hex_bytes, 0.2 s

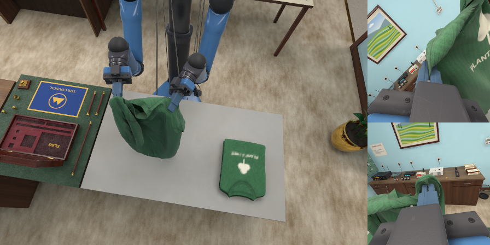R -211 694 374, 7 10 -99, -100 -1 -7, 2. L -21 737 365, -47 14 -87, -52 76 40, 7. Base. Camera 1396, 4 92 38, 100 -4 0

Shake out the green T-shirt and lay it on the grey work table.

7777E87E68937E07F0FFD8846F47B08237DA95BF03800800800
